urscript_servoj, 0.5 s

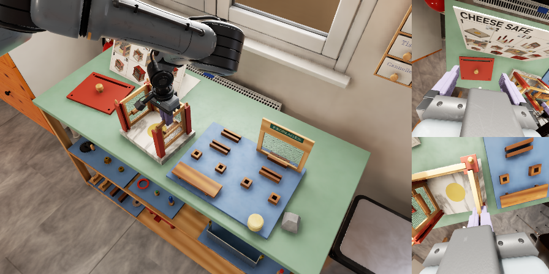R joints 57 42 -105 99 -55 -30 148, 337 -212 179, 1 0 -100, -12 -99 0, 7. L joints 30 -2 11 74 -29 -106 19, 587 259 341, 0 0 -100, 0 -100 0, 94. Torso joints 787. Base. Camera -177 -714 978, 52 34 -79, 55 -84 0
servoj([0.9865, 0.7332, -1.8323, 1.7310, -0.9530, -0.5223, 2.5781]) # right
rq_move(236) # right
servoj([0.5281, -0.0395, 0.1882, 1.2946, -0.4988, -1.8413, 0.3396]) # left
rq_move(0) # left
set_torso([0.787])
set_base([0.000, 0.000, 0.0000])

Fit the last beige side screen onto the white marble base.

servoj([0.9641, 0.7176, -1.8365, 1.6898, -0.9197, -0.5208, 2.5471]) # right
rq_move(255) # right
